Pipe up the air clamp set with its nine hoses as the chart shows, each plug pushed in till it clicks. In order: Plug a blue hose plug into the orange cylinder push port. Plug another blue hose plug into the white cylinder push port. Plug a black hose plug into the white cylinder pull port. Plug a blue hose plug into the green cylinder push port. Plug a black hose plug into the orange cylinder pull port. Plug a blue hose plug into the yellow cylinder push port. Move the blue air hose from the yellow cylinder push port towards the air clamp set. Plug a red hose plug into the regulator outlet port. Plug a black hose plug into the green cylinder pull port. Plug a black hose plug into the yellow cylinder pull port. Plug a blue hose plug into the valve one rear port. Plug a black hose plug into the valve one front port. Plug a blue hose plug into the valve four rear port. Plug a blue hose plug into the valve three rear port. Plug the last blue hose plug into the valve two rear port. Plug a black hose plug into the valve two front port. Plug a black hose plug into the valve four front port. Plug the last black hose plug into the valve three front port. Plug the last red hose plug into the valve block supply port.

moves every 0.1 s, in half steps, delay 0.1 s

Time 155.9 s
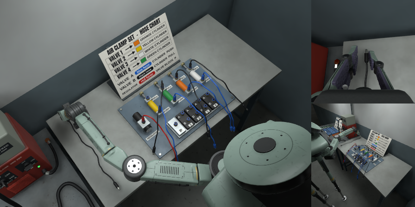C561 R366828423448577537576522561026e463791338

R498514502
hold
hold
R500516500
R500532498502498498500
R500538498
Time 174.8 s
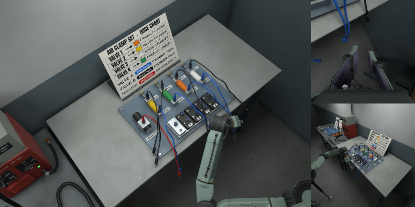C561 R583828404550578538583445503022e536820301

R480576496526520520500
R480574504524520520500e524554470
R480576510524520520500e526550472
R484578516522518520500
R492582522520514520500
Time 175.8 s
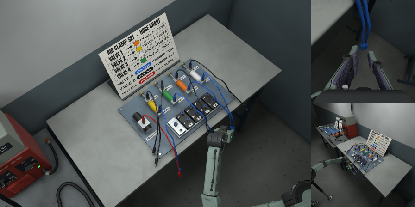C561 R579864409543574552590473465022e548847292

hold
hold
hold
R500498500
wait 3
R504510508
R510522514
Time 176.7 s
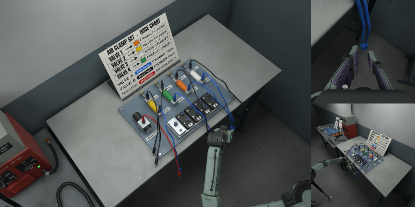C561 R579864409542574552590473465022e548847292

R514528518e500504514
R514526518e500504514
R512522516
R512520514
R508516510
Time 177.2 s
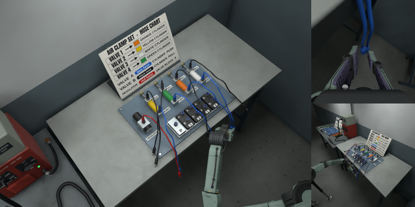C561 R583870414542574552590473465022e548849295

R506510508
hold
R500502502
R500500500500500500478
R500500500
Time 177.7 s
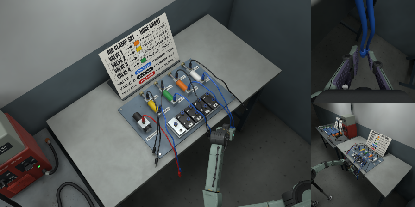C561 R584872415542574552590473465022e549850297

hold
hold
hold
hold
hold
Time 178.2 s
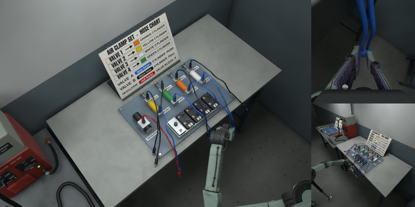C561 R584872415542574552590473465014e549850297

hold
hold
hold
R506476492
R512450482
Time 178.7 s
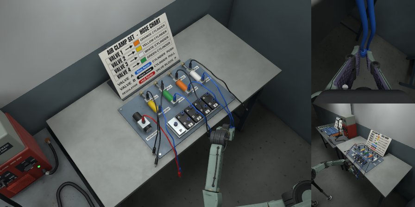C561 R584872415542574552590473465014e549850297

R510422476496494502500
R504408476494488504500e468446500
R498402478492478508500e464432506
R494400480492470510500e464424512
R488402484492466510500e466420518
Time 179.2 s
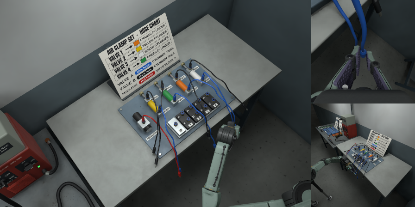C561 R585855410537577553593475472014e543839297

R482402486492466510500e468412524
R474406490494466508500e474410524
R464410492494464510500e478410520
R452418495496464510500e484418510
R442424499498464510500e490424508
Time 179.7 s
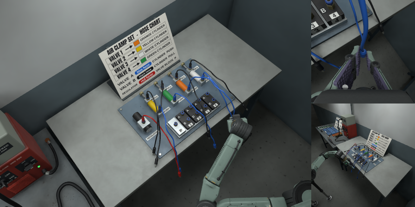C561 R580829406512583555598483504014e535816302

R430432503500464510500e494432502
R422442507500462512500e496436502
R418456509502464512500e500448500
R412462511502464512500
R410468513504462512500
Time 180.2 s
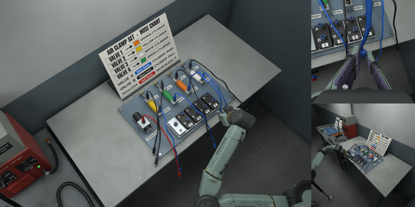C561 R561810407483583553592493540014e534799303

R410474515506462514500
R410480517506464514500e502470506
R408484517508466514500
R408496521510466514500
R412512527510468514500
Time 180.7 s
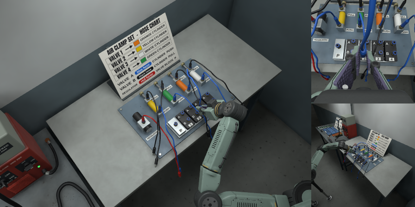C561 R539803411460578548576499565014e534791305

R430542533508476512500e498514520
R450568531506484508500e498530516
R472572520e498536506
R488562508e498532498
R500534502500500500500
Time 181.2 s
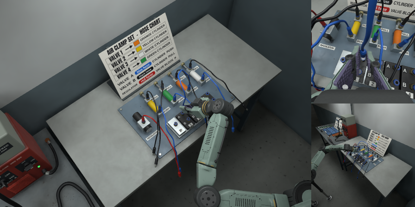C561 R520814419443571542559500581014e534795309

hold
hold
R500502500
hold
hold
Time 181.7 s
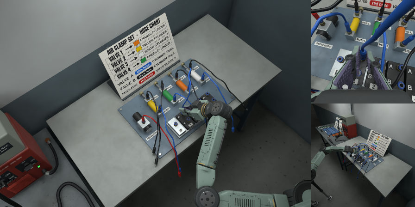C561 R520818419443571542559500581014e534798309

hold
hold
hold
hold
hold
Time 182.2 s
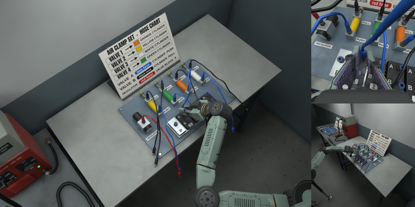C561 R520818419443571542559500581014e534798309

hold
R498500500
hold
R500502500
R500504500
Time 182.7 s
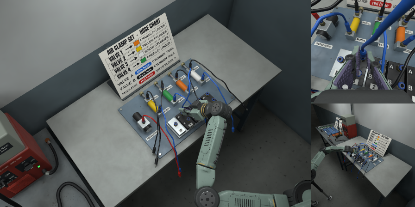C561 R520818419443571542559500581014e534798309

R500508500502500502500
R498508500
R498508500
R500508500
R500510500
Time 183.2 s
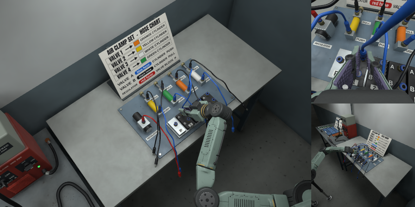C561 R520820419442570543559500580014e534799308

R500510500
R500510500
R498512500
R498514500
R498514500
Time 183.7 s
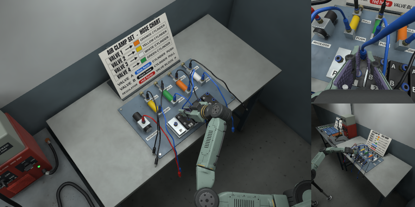C561 R520822419442570543559500581014e534801308

R498514500
R498516500
R498518500
R498520500
R498522500
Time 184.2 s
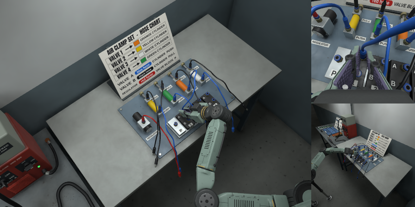C561 R520824419442569543559500580014e534802308

R498520500
R498524500
R498528500
R498502502500500500500
R498500502496500496500
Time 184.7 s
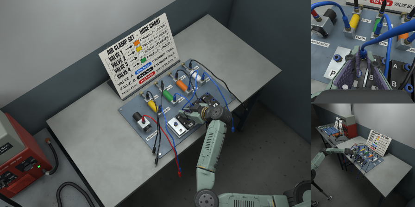C561 R520825419441568544559499580014e534803307

hold
hold
hold
hold
R498496500
R498494500
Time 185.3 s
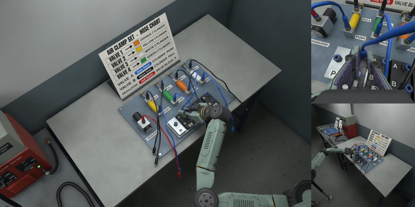C561 R520824420442570543559500580014e534803308

hold
hold
R500500500500500500500
hold
hold
hold
R500500500500500500514
R500500500500500500511
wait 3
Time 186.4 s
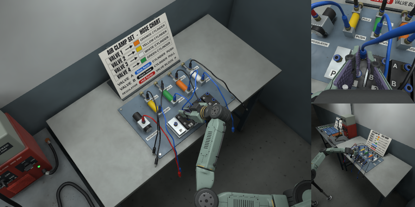C561 R520824420443570543560500580014e534803308

hold
hold
hold
R506492496
R518474486
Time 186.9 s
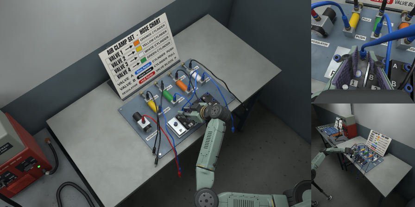C561 R520824419443570543560500580025e534803308

R534458474
R554450459496502500500e500466486
R565454451488508500500e500458484
R571468447478516500500e502458486
R569488445472522500506e502466486
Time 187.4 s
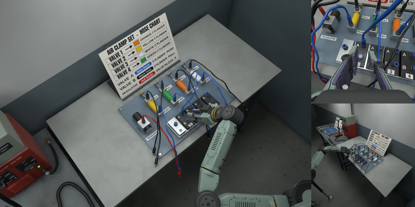C561 R530814411444571542562503579025e534796305

R569504445470524500500e506446476
R569518443468526498500e506448474
R565528443468526496500e508456476
R565534447470526496500e510454476
R565538449472526496500e508464484
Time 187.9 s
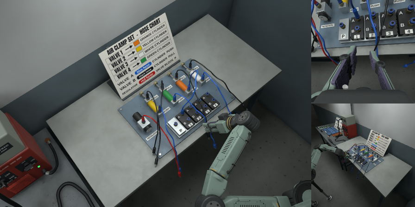C561 R550817395452582532578523558031e535785298

R560540467472528494500e502486504
R538540504472528494500
R514544530478524494500
R492552532486514496500
R482548520494506498500
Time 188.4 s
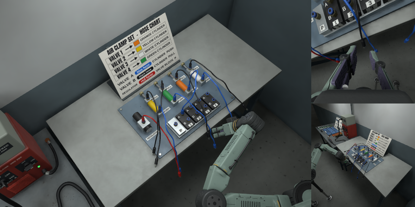C561 R560828393461589523590531532031e536781302

R488528508
hold
R500500500
hold
hold
hold
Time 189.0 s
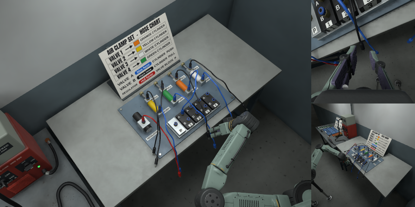C561 R558833395462590522590531530031e535785304

R502502500
hold
hold
hold
R500504510496488498491
R500510518492474498500e503484550
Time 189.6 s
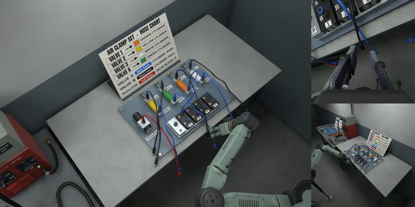C561 R558833395462590522590531530031e535785304

R498514520490468498500e511464560
R496514514490466500500e515454554
R494512510492466500500e515470552
R494516506492466500500e511490548
R494518502490466502500e511496548
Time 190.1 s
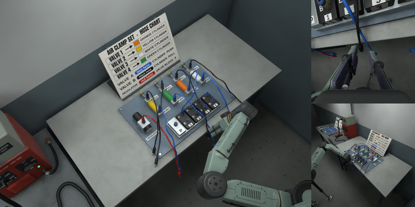C561 R557836398459591506580533549026e538777318

R494518500490468504500e513484542
R492518498492468504500e516474536
R488522496492472504500e512484530
R488526496496484502500
R488526496
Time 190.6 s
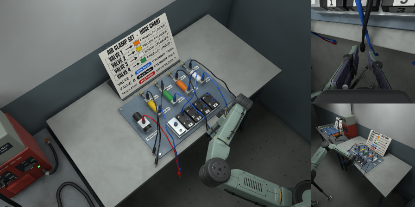C561 R555842399458589484559541570022e541774328

R488522494
R492516496
hold
hold
R500500500500500502478
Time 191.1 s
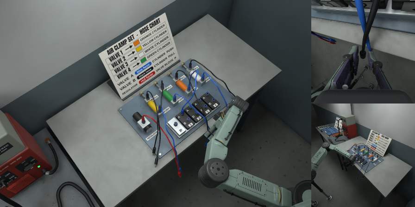C561 R553846398458589483558541571022e540776328

hold
hold
hold
hold
hold
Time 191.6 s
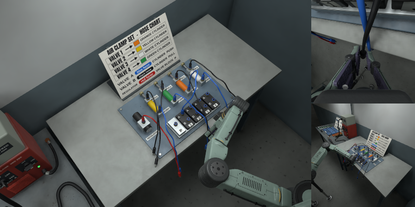C561 R553846398457589483557541571014e540776328

hold
hold
hold
hold
hold
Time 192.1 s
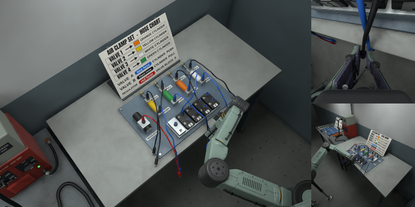C561 R553846398457589483557541571013e540776328

hold
hold
R506476492
R514448482
R514420480510504502500e503454456
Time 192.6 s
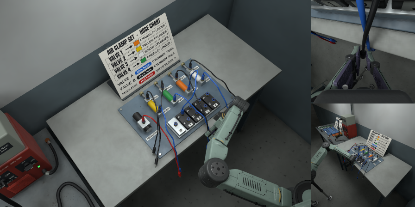C561 R553846398458589483557541571013e541776327

R506406484520510502500e503450436
R492404494528514504500e501460424
R476410506532514506500e501474424
R460416516534516506500e499488424
R448424521534516506500
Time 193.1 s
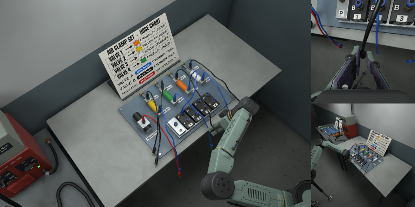C561 R554824394455589501562531572013e541765311

R438432523534516506500
R432444525536516506500
R428466533536516508500e489546440
R428492539536516508500e489556450
R440532541530514506500
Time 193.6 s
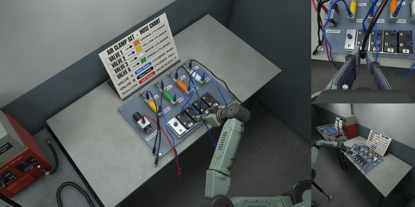C561 R537805402454580538573509568013e539772293

R456566537524512504500
R476574524514506502500
R494560510506502502500e494538494
R502534502e498514498
R502516502e500502500
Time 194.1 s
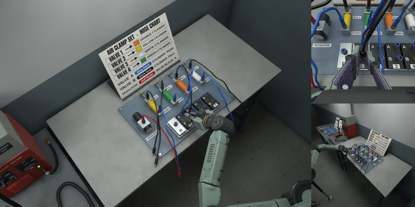C561 R527818409456571555578500563013e536787288

R500504500
hold
hold
hold
hold
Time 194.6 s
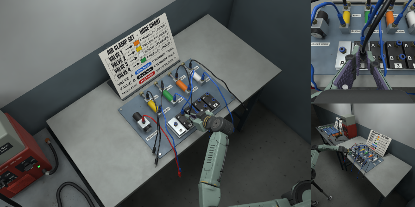C561 R527820409456571555578500563013e536788288

hold
hold
hold
hold
hold
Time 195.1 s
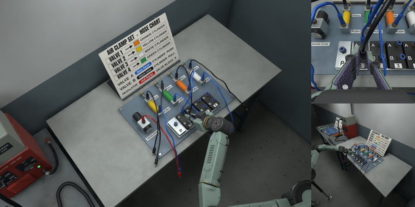C561 R527820409456571555578500563013e536788288

hold
hold
hold
hold
hold
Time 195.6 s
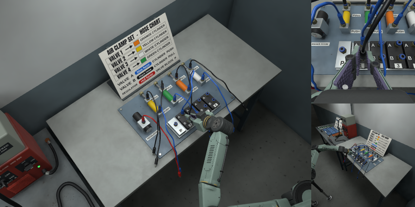C561 R527820409456571555578500563013e536788288

hold
hold
hold
R498500502502500502500
R498500504506500504500
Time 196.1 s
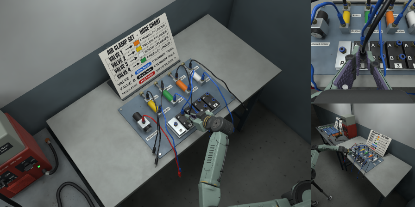C561 R527820409456571555578500563013e536788288

R498500504508500504500
R498500502506500504500
R498504502504500504500
R498508502
R500510500
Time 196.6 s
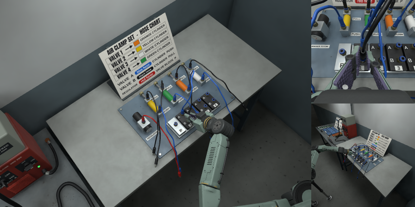C561 R526820410453567558578500563013e536790287

R500510500
R500512500
R500512500
R500514500
R500514502
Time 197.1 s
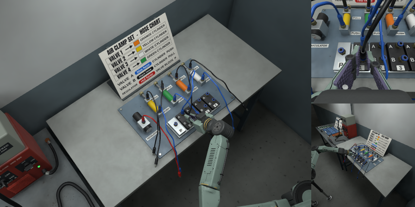C561 R526822410453566559578500563013e535792286

R500514502
R500516502
R500520502
R498522502
R498522502
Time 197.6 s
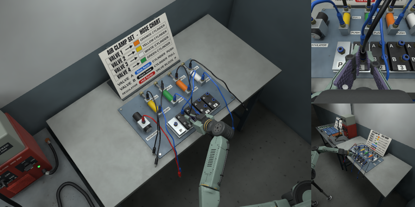C561 R526824410452565559578500563013e535793286

R500522502
R500526502
R498502502500500500500
R498502502498500496500
hold
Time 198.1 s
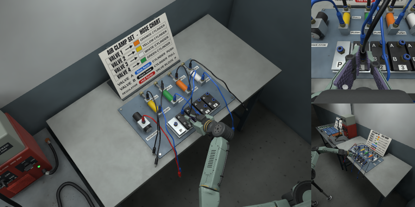C561 R526824410452564560578500563013e535794286

hold
hold
hold
R500498500498500500500
R500496500
hold
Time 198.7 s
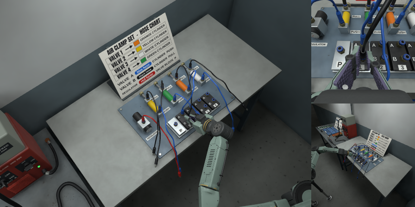C561 R526824410453566559578500563013e535794286

hold
R500496500500500500514
R500496500500500500512
hold
hold
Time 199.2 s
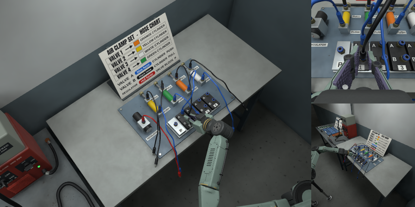C561 R526824410453566558578500563022e535793287

hold
hold
R506494494
R518478482
R532462466e508476472
R547454451500498498500e512466466
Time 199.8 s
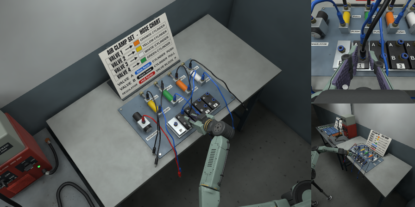C561 R528822409453566559578500563025e536792285

R561458445496492496500e512460478
R577472445492484492500e508454498
R587492451490478490506e502452524
R593510457488474490500e499452546
R594526465488472490500e495458566
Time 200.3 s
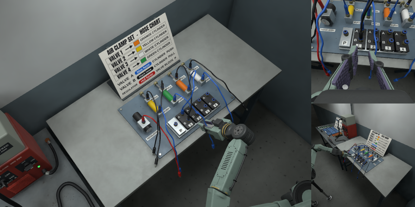C561 R545813395451570551571499570026e538782282

R594540471488472490500e497460584
R588552477488472492500e499466600
R582566483486470492500e501478618
R566576497488470492500e503496620
R548588509488472492500e509506618
